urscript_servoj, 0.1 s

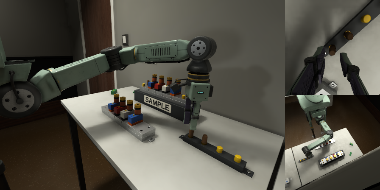R joints -8 106 85 86 74 95 145, 672 -335 931, 0 0 -100, -70 -71 0, 30. Torso joints 615. Base. Camera 249 -551 1175, 63 71 -32, 75 -66 1
servoj([-0.1323, 1.8440, 1.4914, 1.4943, 1.2996, 1.6659, 2.5332])
rq_move(191)
set_torso([0.615])
set_base([0.000, 0.000, 0.0000])

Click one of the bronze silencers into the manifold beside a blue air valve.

servoj([-0.1267, 1.8195, 1.5138, 1.4993, 1.3219, 1.6420, 2.5310])
